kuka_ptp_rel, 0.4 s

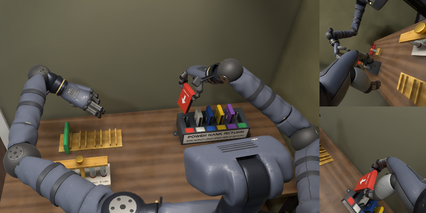R joints 85 11 -60 86 61 -77 32, 589 92 282, 8 16 -98, 78 61 16, 48, tips 16 14 124, 25 79 126, 6 77 126, -10 43 56, -22 42 51. L joints 81 69 -71 62 141 -101 -119, 510 423 204, 30 -40 -86, 43 87 -26, 39, tips 15 -20 125, 24 -74 125, 6 -74 125, -10 -41 66, -21 -39 60. Torso joints 682. Camera -240 132 1039, 70 5 -72, 11 -99 4

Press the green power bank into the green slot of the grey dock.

R: PTP_REL {A1 3.25, A2 -5.76, A3 -6.95, A4 -10.69, A5 -5.62, A6 -7.41, A7 13.21}
R: GRIP(33.8)
R: SET_thumb({thumb_x -1.0, thumb_y -2.1, thumb_z 1.0})
R: SET_index({index_x -0.5, index_y 1.0, index_z 0.0})
R: SET_middle({middle_x -0.5, middle_y 1.2, middle_z 0.2})
L: PTP_REL {A1 2.76, A2 -0.26, A3 -6.24, A4 -8.90, A5 -10.08, A6 3.52, A7 14.44}
L: GRIP(39.0)
SET_torso({t1 1.4})
